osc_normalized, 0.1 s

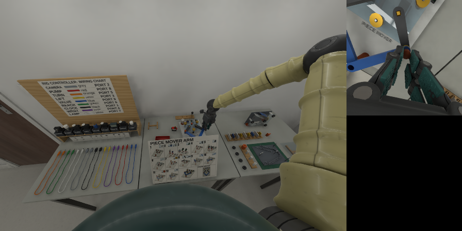R 703 -324 109, 3 1 -100, 38 -93 0, 15. Base. Head -5 45. Camera 132 -8 836, 70 -6 -71, -9 -100 0

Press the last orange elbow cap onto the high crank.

[0.004, 0.001, -0.009, 0.000, 0.000, 0.000, 1.00, 0.000, 0.000, 0.000, 0.000, 0.000]
